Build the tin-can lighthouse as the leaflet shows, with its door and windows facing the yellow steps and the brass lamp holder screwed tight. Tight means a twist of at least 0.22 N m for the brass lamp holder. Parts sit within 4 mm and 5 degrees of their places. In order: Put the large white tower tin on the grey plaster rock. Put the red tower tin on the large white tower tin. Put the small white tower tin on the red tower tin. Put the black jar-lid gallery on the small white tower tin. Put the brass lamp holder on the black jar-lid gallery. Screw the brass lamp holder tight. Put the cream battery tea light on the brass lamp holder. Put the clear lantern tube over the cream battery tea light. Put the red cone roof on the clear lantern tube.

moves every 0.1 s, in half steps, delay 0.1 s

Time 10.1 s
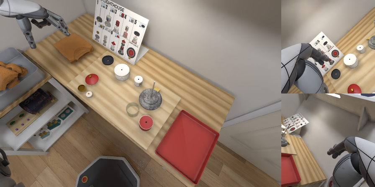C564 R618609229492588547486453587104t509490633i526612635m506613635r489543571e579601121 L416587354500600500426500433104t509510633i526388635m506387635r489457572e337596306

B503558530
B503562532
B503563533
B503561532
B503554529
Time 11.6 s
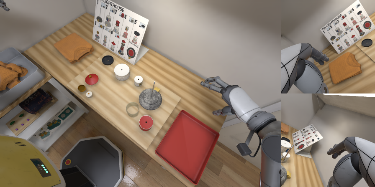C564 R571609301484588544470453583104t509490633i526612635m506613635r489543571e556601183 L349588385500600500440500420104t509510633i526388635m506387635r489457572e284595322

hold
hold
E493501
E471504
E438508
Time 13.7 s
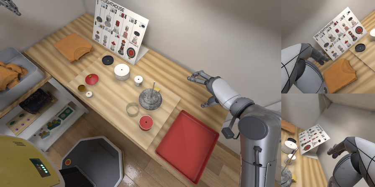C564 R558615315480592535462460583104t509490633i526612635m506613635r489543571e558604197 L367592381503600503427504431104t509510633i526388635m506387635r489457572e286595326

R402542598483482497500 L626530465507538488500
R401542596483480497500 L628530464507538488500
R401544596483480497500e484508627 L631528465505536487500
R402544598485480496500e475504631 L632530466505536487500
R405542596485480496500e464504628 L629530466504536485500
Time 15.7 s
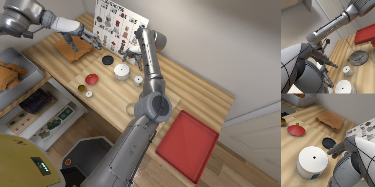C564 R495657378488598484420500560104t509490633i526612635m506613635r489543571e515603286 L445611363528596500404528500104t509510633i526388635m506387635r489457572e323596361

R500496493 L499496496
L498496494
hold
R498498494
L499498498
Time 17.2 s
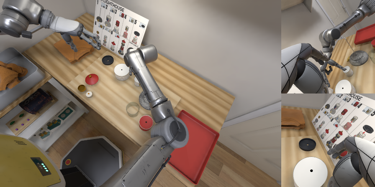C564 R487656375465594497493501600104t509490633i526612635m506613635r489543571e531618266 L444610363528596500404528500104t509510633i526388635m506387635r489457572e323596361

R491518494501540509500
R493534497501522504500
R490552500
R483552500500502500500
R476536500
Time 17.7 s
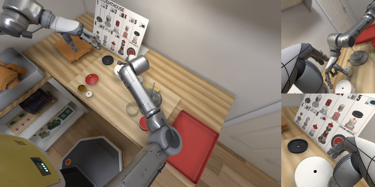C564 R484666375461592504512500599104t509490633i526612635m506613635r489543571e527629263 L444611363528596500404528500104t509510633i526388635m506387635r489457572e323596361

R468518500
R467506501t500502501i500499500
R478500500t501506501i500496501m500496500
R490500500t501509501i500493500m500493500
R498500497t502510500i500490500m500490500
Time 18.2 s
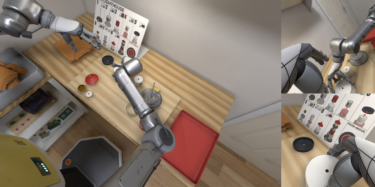C564 R478669376461592505513500599100t509493633i526609635m506609635r489543571e523632264 L444610363528596500404528500104t509510633i526388635m506387635r489457572e323596361

Rt500498500i500501500m500495500
Rt499505502i499497502r500500499
Rt499514503i499493502m500494501r500500497
Rt500524504i499488502m500492501
Rt500522503i500491501r500500497
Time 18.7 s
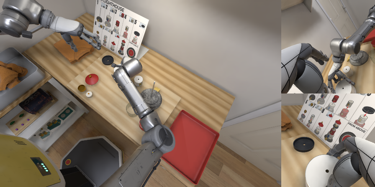C564 R477669376461592504513500599096t509495634i526607636m507607636r489543569e523632264 L444610362528596500404528500104t509510633i526388635m506387635r489457572e323596361

Rt500521503i500490502m500490500r500500497
Rt499519503r500500497
Rt499518502i499489502m499489500r500500497
Rt499519502r500501497
Rt499519502r500501497
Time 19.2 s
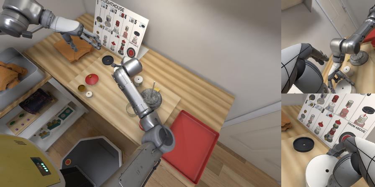C564 R478669376461592505513500599095t510496635i526606636m507607636r489544564e523632264 L444611363528596500404528500104t509510633i526388635m506387635r489457572e323596361

Rt499519502r500501497
Rt499518502
Rt499518502m500490500r500501498
Rt499518502r500502499
Rt499518502
R502500499t499518502
Rt499518502
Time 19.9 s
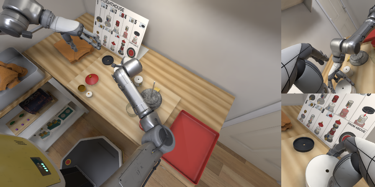C564 R478669376461592505513500599094t510496634i526606636m507606635r489547561e523632264 L444610363528596500404528500104t509510633i526388635m506387635r489457572e323596361

Rt499519502
Rt499519502
Rt499518502
R501492497t499518502
R501466497500496500500t499518502
R502434496500490500500t499518502
R509398492500480500500t498518502
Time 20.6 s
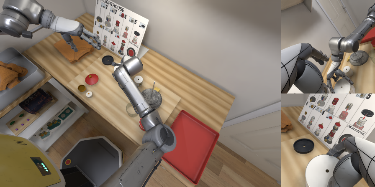C564 R478663376461592504509500600094t510496634i526606636m507606635r489547561e525628265 L444611363528596500404528500104t509510633i526388635m506387635r489457572e323596361

R518374480500472500500t498518502
R534364465500466500500t498518502
R550372449498464501500t498518502
R566382436499464503500t498518502
R573394426499464503500t498518502
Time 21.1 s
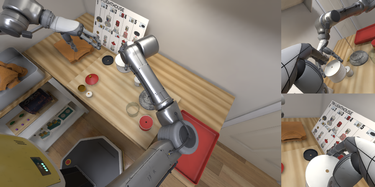C564 R489630366462592493480500598094t510496634i526606636m507606635r489547561e539607263 L444611363528596500404528500104t509510633i526388635m506387635r489457572e323596361

R580404419498466501500t498518502
R586414413498466501500t498518502e543442456
R591432407498466501500t498518502e540452449
R595452404498466501500t498518502
R593484408498466501500t498518502m499490500
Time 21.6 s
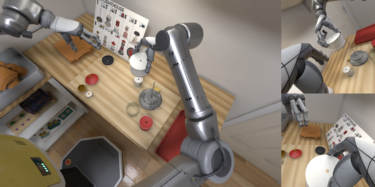C564 R512611342466592482452499588094t510496634i526606636m507606635r489547561e551595248 L444610363528596500404528500104t509510633i526388635m506387635r489457572e323596361

R580514419498468501500t498518502i500490501
R550550449496472501500t498518502
R523576477497476499500t498518502
R504576492497480499500t498518503i500490502
R499558496497486499500t498518503
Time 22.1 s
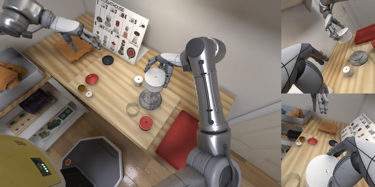C564 R524624331471592474432500574094t509495634i526606636m507606635r489547561e552601243 L445611363527596500404527500104t509510633i526388635m506387635r489457572e323596361

R498530497500492500500t498518503
Rt498519503
Rt499518502i499493501m500491500
R501498497t499510499i499496499m500495500
Rt497481496i500509498m501502500r500497511
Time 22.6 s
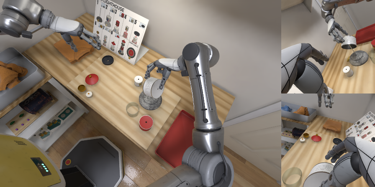C564 R524628331472592473430500571061t513517637i525594637m506594635r489547561e551603244 L444610362528596500404528500104t509510633i526388635m506387635r489457572e323596361

Rt497481496i500507498
Rt498486497i500503499
Ri500498499m500502500
Rt500503500i500498500
Rt501504500
hold
R501490497500502500500t500497500i500505500m500506500
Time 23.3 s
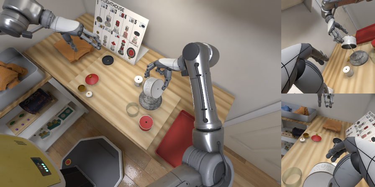C564 R524628331472592473430500571080t511502634i525599636m507599635r489544571e551603244 L444610363528596500404528500104t509510633i526388635m506387635r489457572e323596361

R503470493498502501500t499492500i500509500m500509500
R508458490494510506500t498489499m500511500
R515468487488528515500t499492499i500507499m500509500
R523484484482544524500i500505499
R528494481481556532500e517512443
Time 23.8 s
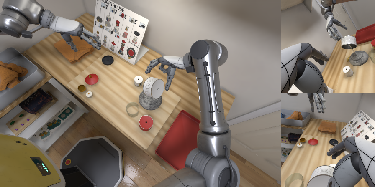C564 R526621329458586472445500583104t509490633i525611635m507612636r489544571e554601239 L444611363528596500404528500104t509510633i526388635m506387635r489457572e323596361

R531496479483562538500
R531498474486564543500
R528500474490566546500
R524508474497566546500
R515518475503566547500
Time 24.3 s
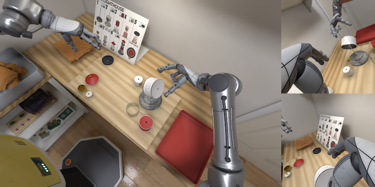C564 R532620324419559501501500600104t509490633i525613635m507613636r489544571e557608214 L445610362528596500404528500104t509510633i526388635m506387635r489457572e323596361

R510528479507566546500e485544385
R505534482512564543500e479538391
R502538484517564539500e476528400
R500534486519558535500e479516420
R494522487518542527500e472538449
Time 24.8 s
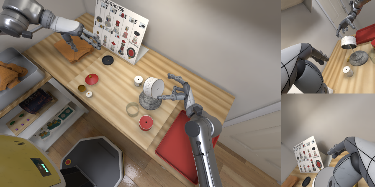C564 R535627322420524555556501583104t509490633i525613635m507613636r489544571e552616186 L445610362528596500404528500104t509510633i526388635m506387635r489457572e323596361

R489512491514526517500e460574474
R492504496508512509500
hold
hold
hold
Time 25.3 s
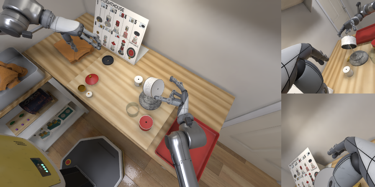C564 R534628322425514565566501576104t509490633i525613635m507613636r489544571e547625182 L445610362527596500404527500104t509510633i526388635m506387635r489457572e323596361

R496498498
R494498499
R487508509
R476518518502498499500
R470526523502496499500
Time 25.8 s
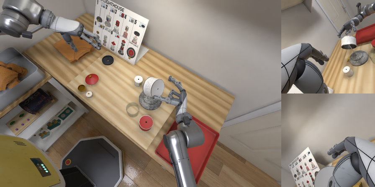C564 R532630324425514564565500576104t509490633i525613635m507613636r489544571e545629184 L445610362527596500404527500104t509510633i526388635m506387635r489457572e323596361

R468528524
R477528516500498500500
R491524504
R499522498
R502520496
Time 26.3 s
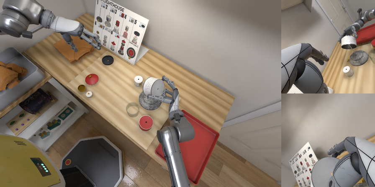C564 R527638327424514563564500577104t509490633i525613635m507613636r489544571e543634188 L445610362527596500404527500104t509510633i526388635m506387635r489457572e323596361

R502512496
hold
hold
Rt500503501i500497501m500499500
Rt501506501i500494501m500495500
Rt501509501i500491501m500492500
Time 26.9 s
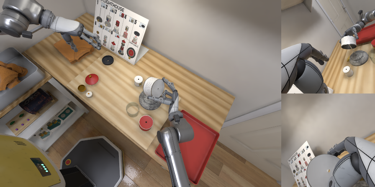C564 R528640327424514563564500577102t509493634i525610636m507611636r489544571e543633188 L445610362527596500404527500104t509510633i526388635m506387635r489457572e323596361

Rt501504500i500494500m500490500
Rt500501500i500501500m499500500
Rt500510502i500498501m500497500r500500498
Rt500520503i500493502m500494501r500500497
Rt500523502i499489502m500489500r500500497
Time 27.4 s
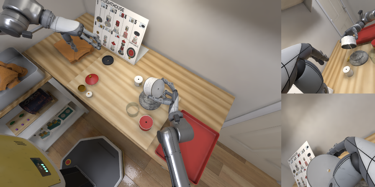C564 R528640327424514563564500577095t510496634i526607636m507608635r489544570e543634188 L445610362527596500404527500104t509510633i526388635m506387635r489457572e323596361

Rt500521502i499489502r500500497
Rt500520501i499488502m500488500r500500497
Rt500520501r500500497
Rt499520501r500501497
Rt499521501r500501497
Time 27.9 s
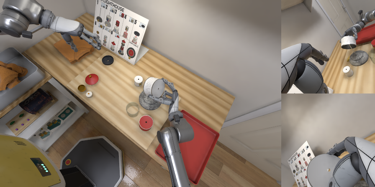C564 R528640327424514563564500577093t510497634i526607636m507608635r489544565e543633188 L445610362527596500404527500104t509510633i526388635m506387635r489457572e323596361

Rt499521501r500501497
R497498499t499521501r500501497
R496498501t499521501
Rt499521502r500501498
Rt499521502r500501499
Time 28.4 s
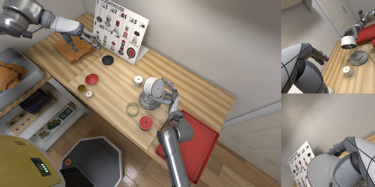C564 R527640327424514563564500577093t510497634i526606636m507607635r489546561e543634188 L445610362527596500404527500104t509510633i526388635m506387635r489457572e323596361

Rt499521502
R498492497498500497500t499521501
R498482497490500490500t499521501
R498470497483500478500t499521501
R497462499474500465500t499521501
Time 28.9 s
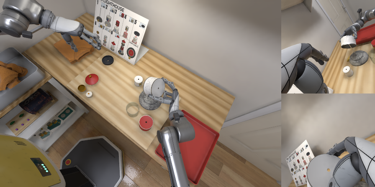C564 R527636327426529561564500577093t510497634i526606636m507607635r489546560e543635188 L445610362527596500404527500104t509510633i526388635m506387635r489457572e323596361

R494456502464500454500t499521501m501489500
R487456509456500445500t499521501
R478460515452500440500t499521501i498489501
R473468518453500438500t499521501
R473476518457500444500t499521502
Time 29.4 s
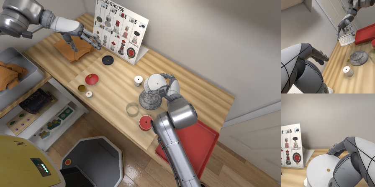C564 R525630329452577542564498577093t510497634i526605636m507607635r489546560e554618205 L445611362527596500404527500104t509510633i526388635m506387635r489457572e323596361

R477484513466498458500t499521502i498491502
R484492508477498472500t499522502
Rt499522502
Rt499522501
Rt499522501
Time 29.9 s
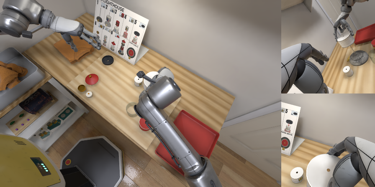C564 R522628331470592526563498577093t510497634i526606636m507607635r489546560e556610219 L444610363528596500404528500104t509510633i526388635m506387635r489457572e323596361

Rt499522501
Rt499521502i499489502
Rt499521502
Rt499521502
Rt499522501i498490501
R501498497t499522501
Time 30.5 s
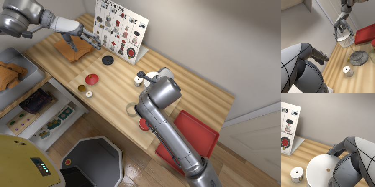C564 R522629331470592526563498578093t510497634i526606636m507607635r489546560e556610219 L444610363528596500404528500104t509510633i526388635m506387635r489457572e323596361

Rt499522501
Rt499521502
Rt499521502
R502502496t499522502
R502506496499500498500t499522502
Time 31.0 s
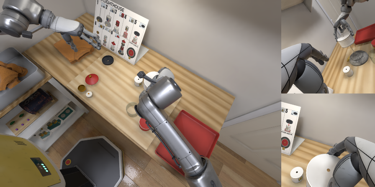C564 R523629331470592526563498578093t510497634i526606636m507607635r489546560e556610219 L444610363528596500404528500104t509510633i526388635m506387635r489457572e323596361

R502506496t499522502
R501506497t499522502
R499508498t499522502
R498510497t499522502
R498510497t499522501
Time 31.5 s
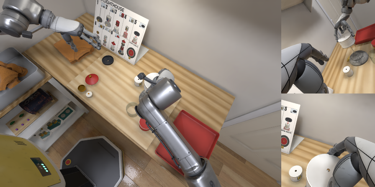C564 R523631331471592526563498578093t510497635i526606636m507607635r489546560e555611218 L445610362528596500404528500104t509510633i526388635m506387635r489457572e323596361

R499508498t498522501
R501504497t498521501
Rt498521502
Rt498521502
R499498498t498522502
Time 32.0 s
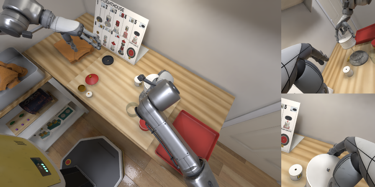C564 R523633331471592526563498578093t510497634i526606636m507607635r489546560e555612218 L445610362528596500404528500104t509510633i526388635m506387635r489457572e323596361

Rt498522502
R500500500500486500500t498522501
R500502500498468501500t498522501
R503504501496448501500t498521501
R503506501497432499500t498521502
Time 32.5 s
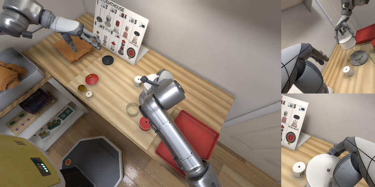C564 R523634331466592517544500590093t510497634i526606636m507607635r489546560e557608216 L444610362528596500404528500104t509510633i526388635m506387635r489457572e323596361

R503506501500424500500t498521502
R503506501501422502500t498521502
R503506501501420502500t498522501
R501504502500420500500t498522501
R498504504500418500500t498521501i499490502
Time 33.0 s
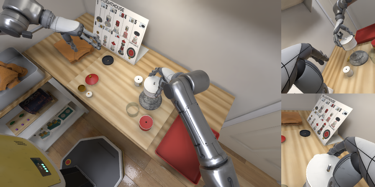C564 R523637330464593490474501597093t510497634i526606636m507607635r489546560e558600224 L445610362527596500404527500104t509510633i526388635m506387635r489457572e323596361

R497504502498418501500t498521502
R496506501498420501500t498521502m500489501
R496504501500424500500t498521502
R496502501500438500500t498521501
R497502499498454501500t498521501
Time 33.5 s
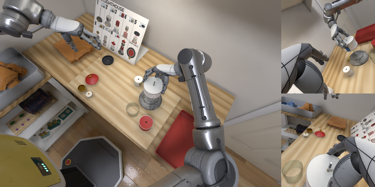C564 R523639331479592468417500555093t510497634i526606636m507607636r489546560e551600247 L444611363527596500404527500104t509510633i526388635m506387635r489457572e323596361

R498502497497474499500t498521501
R498498497499490498500t498521501
Rt498521501
Rt498521501
R501500497500502500500t498521501
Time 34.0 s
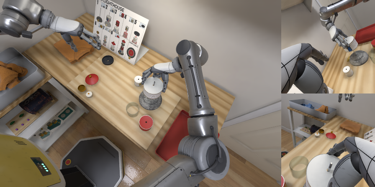C564 R523639330482592466413501549093t510497634i526606636m507607636r489546560e548599252 L444610362528596500404528500104t509510633i526388635m506387635r489457572e323596361

R501504497500514500500t498521501
R502512496503528501500t498521501
R506522494503548501500t498522501
R504530492503568501500t498522501
R503534491503578501500t498522501e527524404
